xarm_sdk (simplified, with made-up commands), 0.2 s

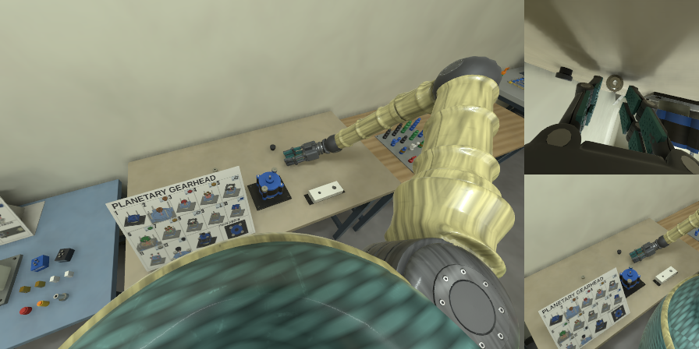R 688 -396 38, 32 85 -42, -94 35 1, 40. Base. Head -21 53. Camera 119 -29 792, 55 -22 -80, -37 -93 0
arm.set_servo_cartesian([688.0, -395.5, 38.3, 179.2, 65.4, -111.3])
arm.set_gripper_position(301)
base.move(0.0, 0.0, 0.0)
head.move(-21.5, 53.4)

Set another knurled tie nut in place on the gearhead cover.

arm.set_servo_cartesian([690.1, -391.6, 40.7, 179.0, 56.4, -111.4])
base.move(-0.1, 0.0, 0.0)
